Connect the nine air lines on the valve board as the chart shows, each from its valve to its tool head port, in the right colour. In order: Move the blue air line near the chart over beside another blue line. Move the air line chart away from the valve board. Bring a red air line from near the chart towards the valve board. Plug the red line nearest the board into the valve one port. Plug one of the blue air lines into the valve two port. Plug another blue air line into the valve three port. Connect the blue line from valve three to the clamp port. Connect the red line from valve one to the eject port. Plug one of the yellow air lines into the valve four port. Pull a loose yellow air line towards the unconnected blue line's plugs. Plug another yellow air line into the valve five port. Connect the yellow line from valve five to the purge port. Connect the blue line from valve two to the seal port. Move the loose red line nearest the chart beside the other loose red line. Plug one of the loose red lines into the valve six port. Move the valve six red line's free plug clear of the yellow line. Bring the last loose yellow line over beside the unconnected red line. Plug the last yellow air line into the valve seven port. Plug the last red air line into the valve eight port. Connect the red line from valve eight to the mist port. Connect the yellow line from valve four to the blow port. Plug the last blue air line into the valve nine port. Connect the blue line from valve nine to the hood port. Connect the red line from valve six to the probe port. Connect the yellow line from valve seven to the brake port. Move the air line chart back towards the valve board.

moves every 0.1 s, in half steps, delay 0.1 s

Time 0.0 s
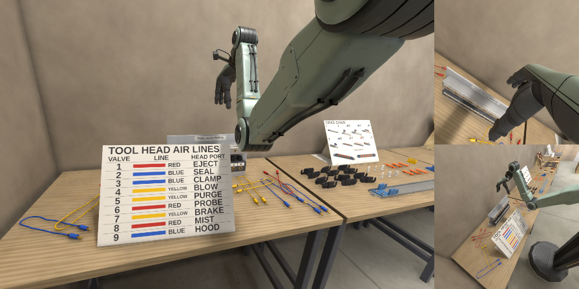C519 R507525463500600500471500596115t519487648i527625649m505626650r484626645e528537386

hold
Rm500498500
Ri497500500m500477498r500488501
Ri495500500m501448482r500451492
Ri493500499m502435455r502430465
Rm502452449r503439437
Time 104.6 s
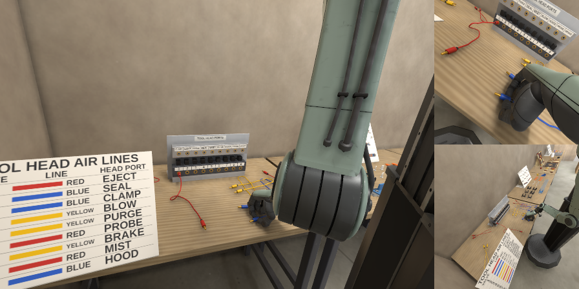C519 R543623398486599493458500591001t522541628i525569630m508553585r487549576e533533306

R500482500t500506498i500495498m500500496r500501497
R500474500m500500496r500501497
R500470500i501494498r500501497
R500468500t501506498m500500497r500501497
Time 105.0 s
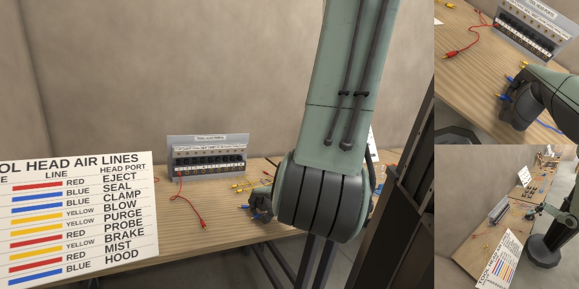C519 R543619398486599493458500591001t522541628i524568630m508553580r487550571e532533304

R501472503
R500480500m500501498r500501498
R500490500
hold
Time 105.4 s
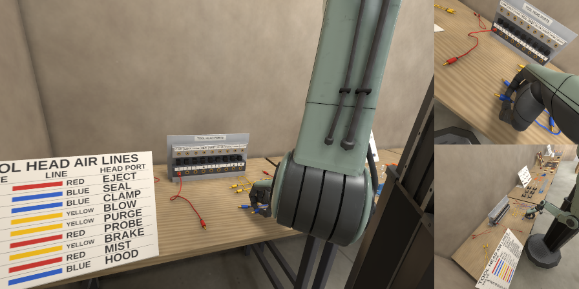C519 R543613398486599493458500591001t522541629i525568631m508553577r486551568e532532303

hold
hold
R497466510494510495500
R496430522487520489500
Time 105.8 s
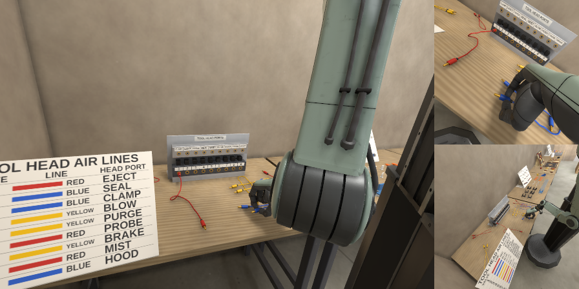C519 R543612398486599492459502591001t522541629i525568631m508554576r486551568e532532303

R496412527486522487500
R495404529487522485500
R493396534490524484500
R490394535493526483500
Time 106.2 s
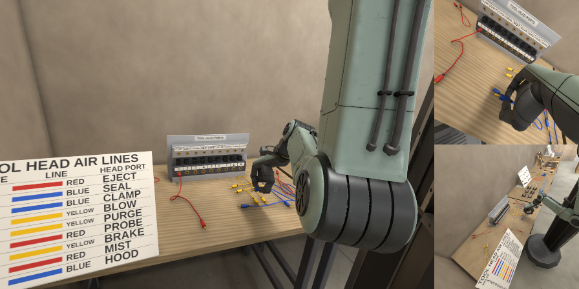C519 R542591404495599484476514596001t522541629i525568631m508554576r486551568e539532300

R486396533497528483500
R480402533500526482500
R473412529502524481500
R468420525507522481500
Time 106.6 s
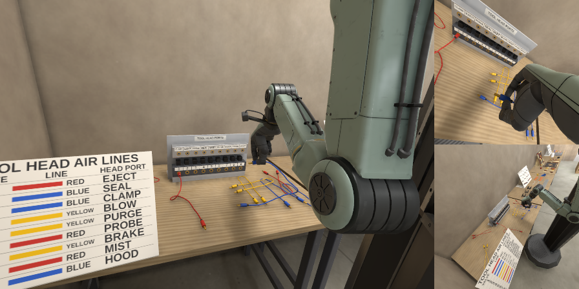C519 R539569411505599484499516599001t522541629i525568631m508554576r486551568e549535308

R467426522509520482500
R465432518513518482500
R461436517516516481500
R462434515519514483500
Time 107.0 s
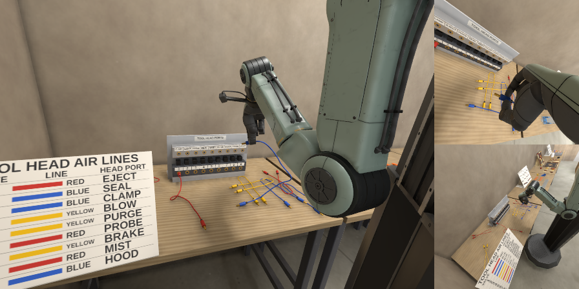C519 R532552416517598492516506599001t522541629i525568631m508554576r486551568e552537321

R463430513524514483500
R464426511527514482500
R465418508529514481500t502507497
R469408505535516482500
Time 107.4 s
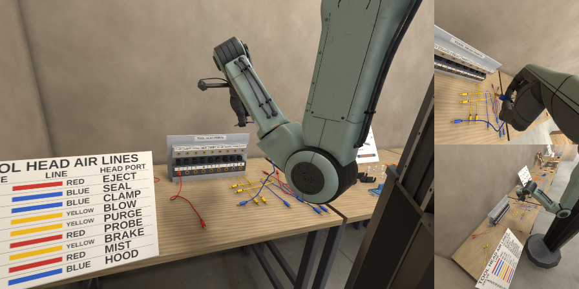C519 R525536419530595509527483595001t522541629i525568631m508554576r486551568e549538331

R472408498537514482500
R476416491536512486500
R477436482531510491500
R476454475529506496500
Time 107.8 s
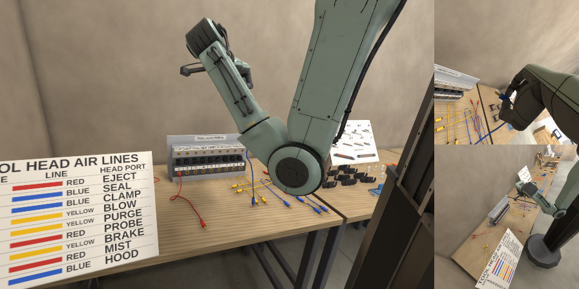C519 R519516418542586531533454582000t523541628i525568631m508554576r486551568e541538338

R473472469526502501500
R470488466522498504500
R469498463522494506500
R468506460520492510500
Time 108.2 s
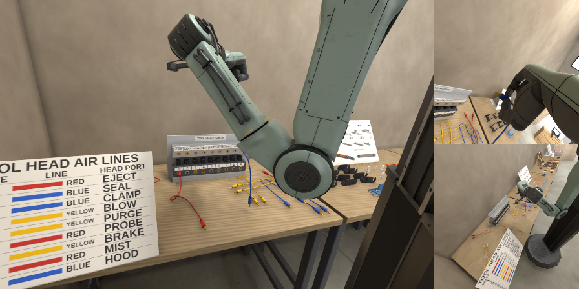C519 R513510412540579547535439571000t523541628i525568631m508554576r486551568e542538335

R468512460515490514500
R470516461513488515500
R470520466507488517500
R472524471505488518500
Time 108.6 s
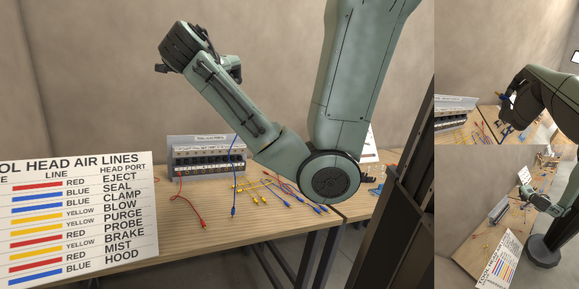C519 R505512403527575560537434566000t523541628i525568631m508554576r486551568e550538333

R475528479501490521500
R479528488496494522500
R479528501491498523500
R477528516489500523500
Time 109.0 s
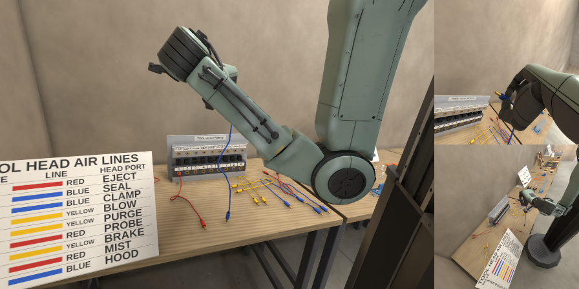C519 R499517399511578562544441568000t523541628i525568631m508554576r486551568e556538332

R474530536484502524500t501505498i500495497r500501499
R468530553480504524500
R463534569478508523500
R457540581476510522500
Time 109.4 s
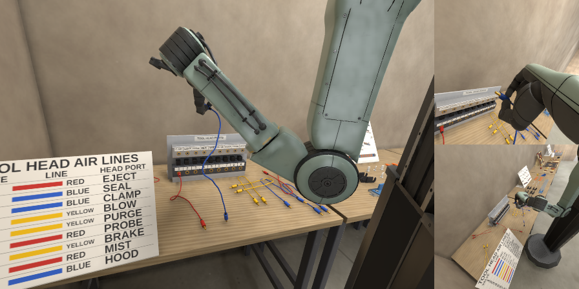C519 R492525408497586551555459573000t523541629i524568631m508554576r486552567e550538333

R452546590475510519500
R451554594476510517500
R453562593477510516500
R457570586478510514500
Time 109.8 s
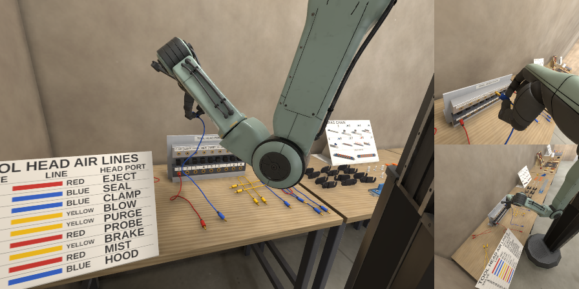C519 R481536427488593534566482573000t523541629i524568631m508554576r486552567e534537342

R464580571478510514500
R474588554479508512500
R489592532480506508500
R498592513483506507500
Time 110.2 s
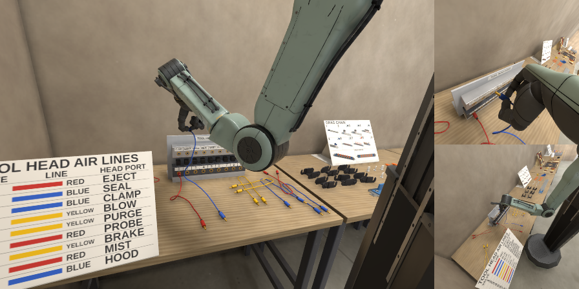C519 R474555441481596519572500569000t523541629i524568631m508554576r486552567e525534352

R507582499483506507500
R512570488484506506500
R513556486487506505500
R512540488488506503500
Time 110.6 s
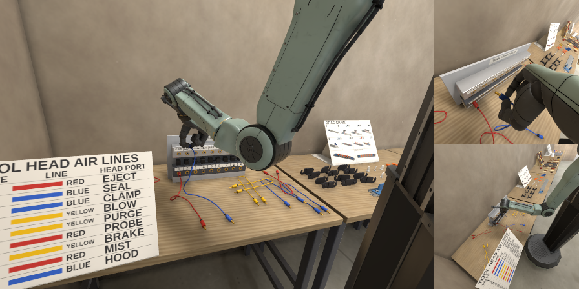C519 R475572440477597508575513565000t523541629i524568631m508554576r486552567e527534353

R508522493490504502500
R504508497i501495497
Rt500503499i500497498r500500501
Rt500502499m500500502r500499502
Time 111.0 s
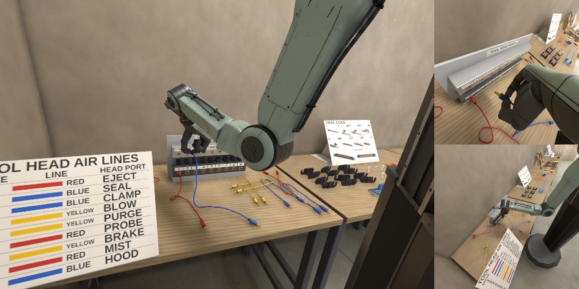C519 R476577438476597503577517562000t523541629i524568631m508554576r486552567e528534354

Rm500499503r500498503
Rm500499503r500498503
Rm500499502
hold
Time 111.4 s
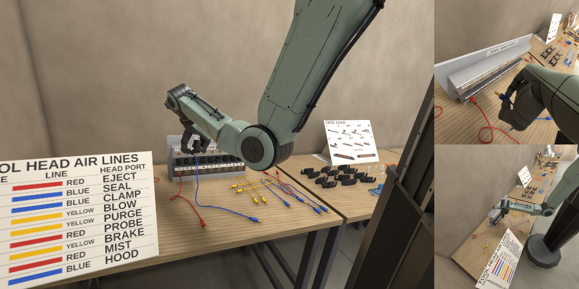C519 R476576438476597503576517562001t523541629i524568631m508553579r486550570e528534354

R501506503499502502500
R499520506496506505500
R497538510492510507500
R495560515487514509500m500500501r500500501
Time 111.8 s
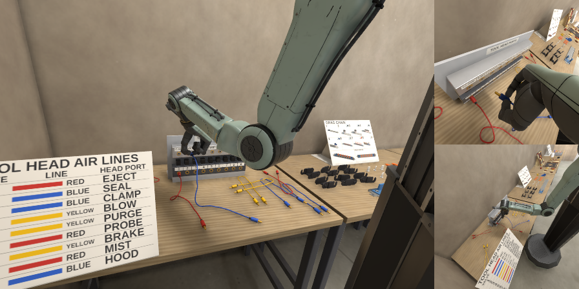C519 R476580439474596502578520559000t523541629i524568631m508553580r486550571e527534354

R494578522485516513500
R495586524483520516500t501504499i501496498m500501499r500501499
R495590524481522517500m500501497r500501498
R495586524482522518500t500505498i501495497r500501497
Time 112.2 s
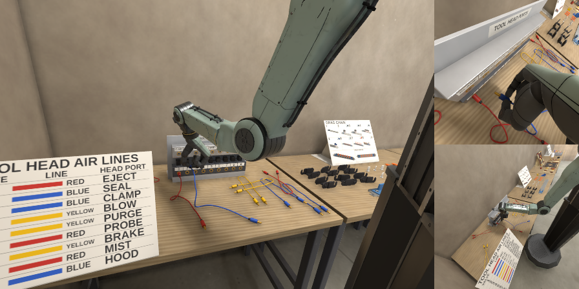C519 R474597444464593494582535545000t523541629i524568631m508553580r486550571e525532361

R495576524485520517500t500505498i501494497m500501497r500501498
R495554524489516513500
R497530521491512509500t501506498
R497512516r500500499
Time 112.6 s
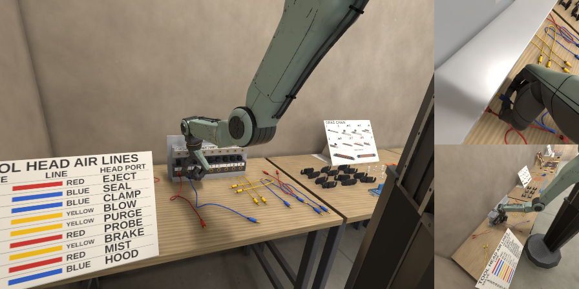C519 R473612449452587489583549528001t523541629i525568631m508554576r486552568e522527371

R497504512500502500500
hold
hold
hold
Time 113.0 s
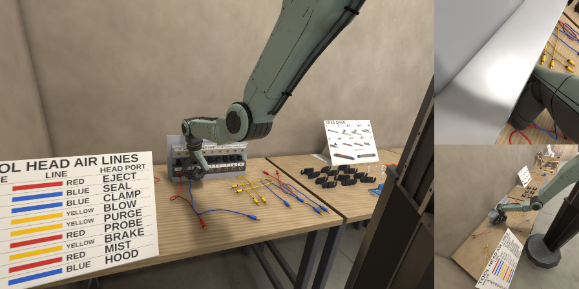C519 R472613451451587489583550526000t523542629i524568631m508554576r486551567e520525375

hold
R498500504502500501500
R497500507
R498498508
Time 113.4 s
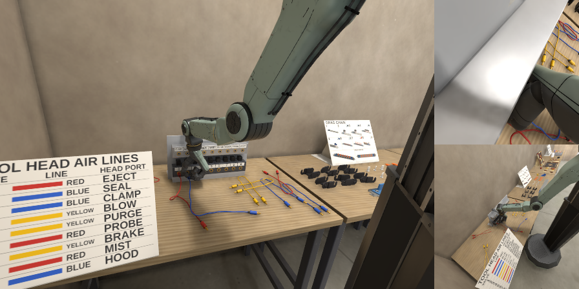C519 R472613451451586490582550527000t523542629i524568631m508554576r486551567e520525375

R499498506
R499500506
R497500507
hold
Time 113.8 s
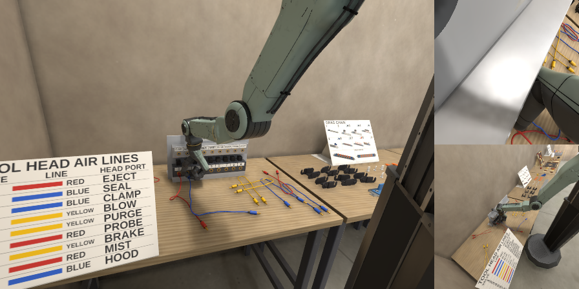C519 R472613452451587489582550527000t522542629i524568631m508554576r486551567e520525376

R497498505
hold
hold
R498498499
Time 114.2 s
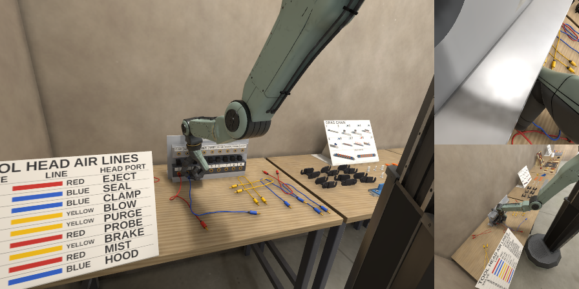C519 R472613452451587490582550527000t522542629i524568631m508554576r486551567e520524376

R501496494
R502496492
R501496494
R499496502
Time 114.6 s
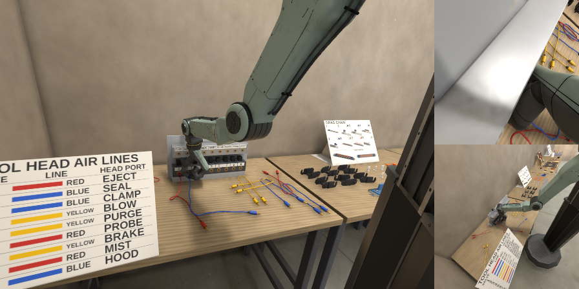C519 R472613451451587490582550527000t523542629i524568631m508554576r486551567e520525375

R498498508
R497500510
hold
R498498504
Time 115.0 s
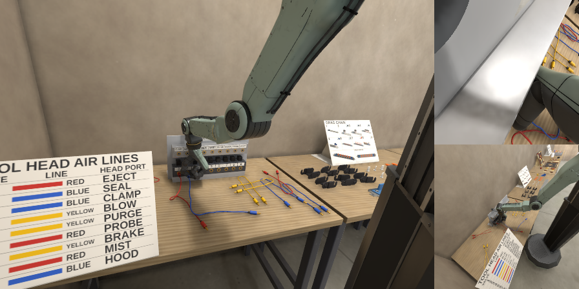C519 R471612453451587490582550527000t522542629i524568631m508554576r486551567e520525376

hold
hold
hold
R498494499496512500500t501510495i502489493m500499501r500500501
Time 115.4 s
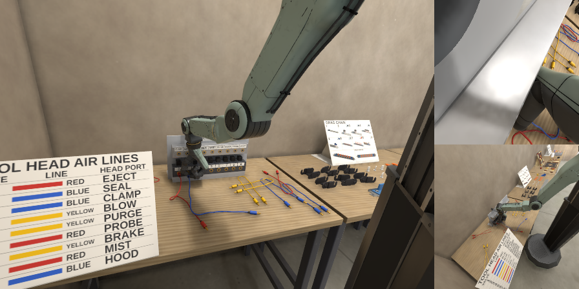C519 R471612453451587490582550527000t523542629i524568631m508554576r486551567e520524376

R498488499494522499500t502517491i503483489
R497492501t502520489i504481487
R496498503500502500500i504480487
R497498507502498501500t503519490m500501499r500500499
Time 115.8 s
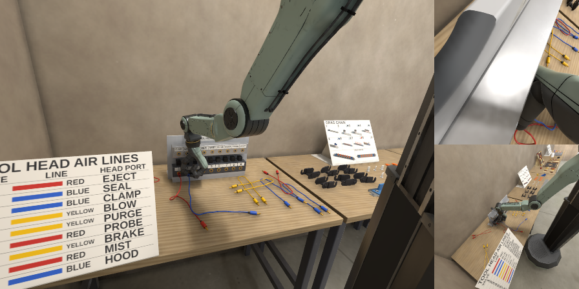C519 R471611453450586492585550517000t523543629i526568631m508553577r486552568e519524378

R496498509502496501500
R496500509502496501500
R495500511504496500500
R494498513
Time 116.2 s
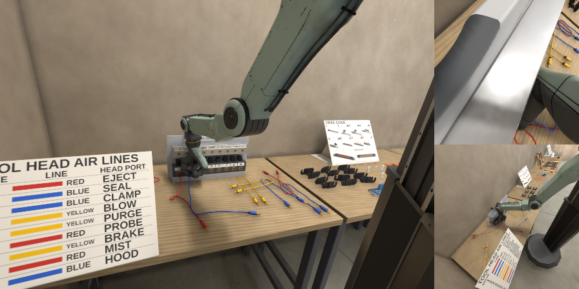C519 R471611453450586492584550519000t522543629i525568631m508554576r486551567e519523378

R492498512
R492498512
R491496514
R490496515
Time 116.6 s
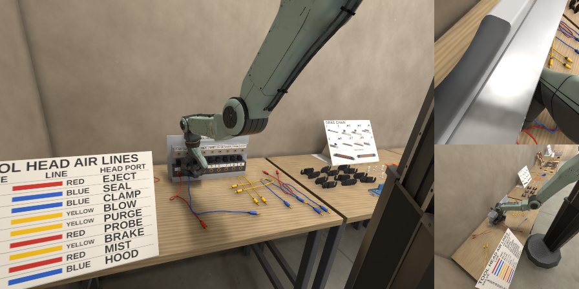C519 R470611454451587493584550520000t522543629i525568631m508554576r486551567e518523378

R490496517
R489496519
R490496520
hold
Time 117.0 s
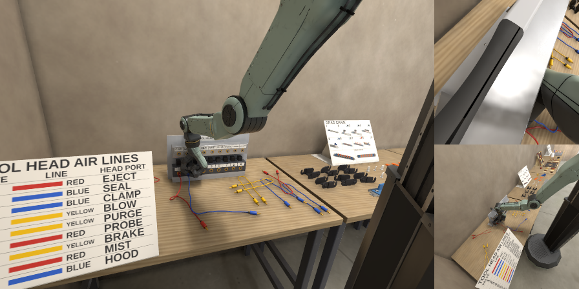C519 R470611455451587493584550520000t521543629i525568631m508554576r486551567e518522380

hold
hold
hold
hold
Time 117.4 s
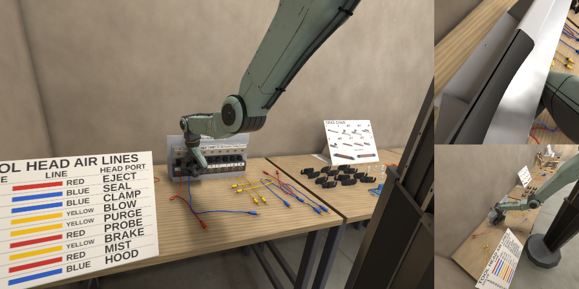C519 R470611456451587493584550520000t521543629i525568631m508554576r486551567e517522380

R496498503t504514493i503484490
R501498498t501505498i501494497
R502500496t500499500i500501500
hold
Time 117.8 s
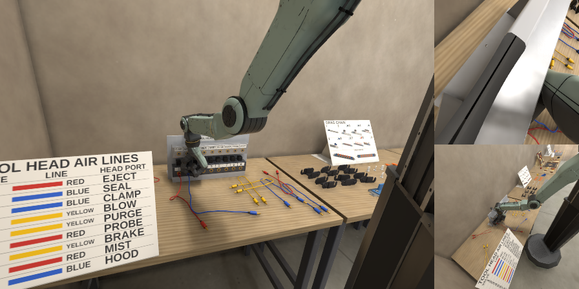C519 R470611456450586493584550521000t521543629i525568632m508554576r486551567e518522379

Rt500499500i500501500
Rt500499500i500501500
Rt500497500i500503500
R500498500t500493500i499508499m500499504r500499503
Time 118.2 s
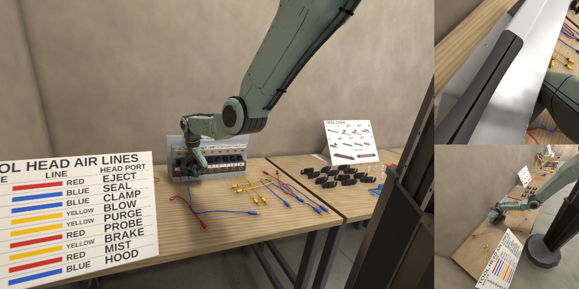C519 R470611456450587493584550521002t521541629i525570632m508554576r486551567e518522379

R505490498t501494500m500498508r500499506
R512482494t501497500i499504499m500498509r500499507
R518476491t501500500m500499508r500499507
R522472491i500499500m500500506r500499506
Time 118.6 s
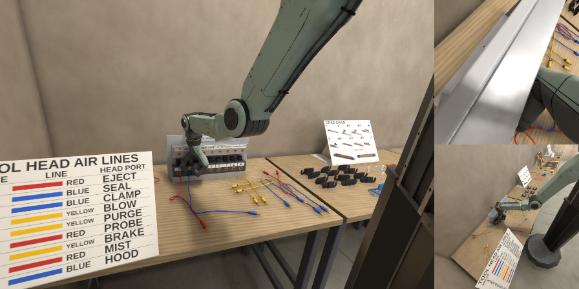C519 R472608455450587493584550521010t522536629i524577631m508552584r487550574e519524378

R526470488502500501500r500498505
R532468484504500502500r500499503
R546464478505500503500
R559460470508500502500
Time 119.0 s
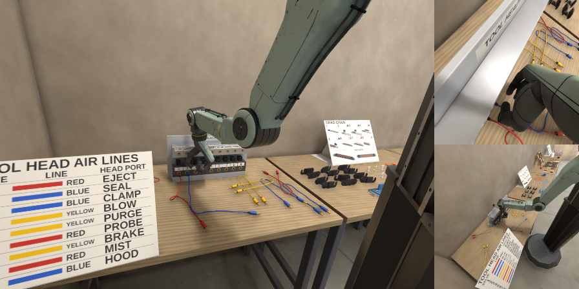C519 R479601452450586495584550522009t522536629i524577631m508552589r487548579e525528371

R566456465510500503500
R566456463509500504500
R554466470505502503500
R538478481504502500500
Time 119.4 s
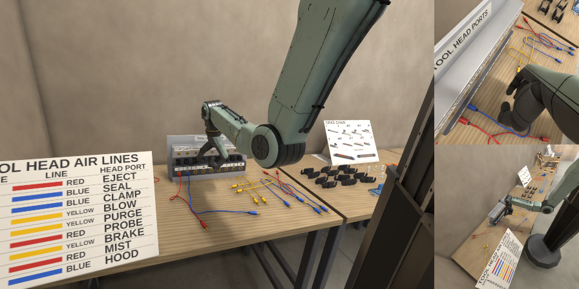C519 R493591445448585501583550525009t522536629i524577631m508552589r487548580e535535357

R520488492
hold
hold
R509502500499488502500
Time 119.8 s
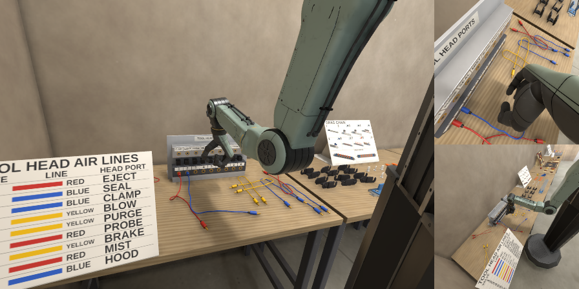C519 R496589443448585503583550525009t522536629i524577631m508552589r487548580e538536352

R523504498501476503500
R538508498503464504500
R550510497505454504500
R555510496506448505500
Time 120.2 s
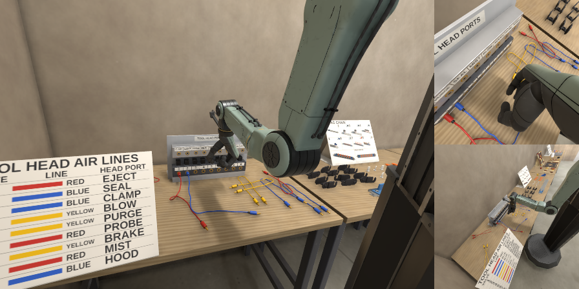C519 R502590442446584492574551543009t522536629i524577631m508552589r487548580e541536350

R555510496506446505500
R555512496507446503500
R556512494507446503500
R554512493509448504500
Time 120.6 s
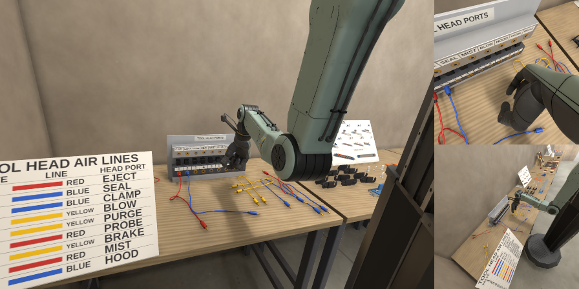C519 R515593440450583474548551572009t522536629i524577631m508552589r487548580e545537346

R554510493509448504500
R555512491509446504500
R555512491509446504500
R554512490511448505500
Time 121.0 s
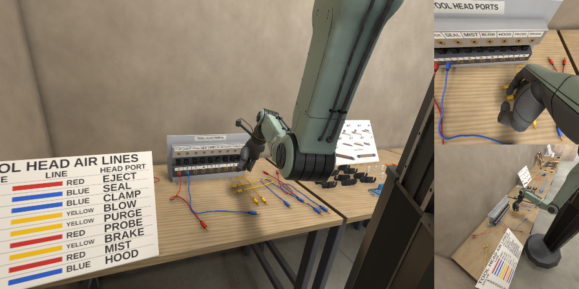C519 R528595438460583461512547588009t522536629i524577631m508552589r487548580e547537346

R554510490511446505500
R556512489513444506500
R557512487513444506500
R559512488513442506500
